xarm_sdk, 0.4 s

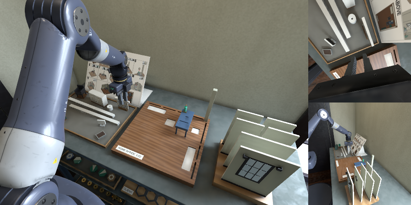R 593 112 133, 0 0 -100, 99 -17 0, 22. Base. Camera 61 -262 660, 71 28 -65, 37 -93 1
arm.set_servo_cartesian([592.9, 111.7, 132.7, 180.0, 0.2, 80.4])
arm.set_gripper_position(167)
base.move(0.0, 0.0, 0.0)

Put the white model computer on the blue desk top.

arm.set_servo_cartesian([568.9, 166.0, 109.5, 180.1, 0.0, 96.2])
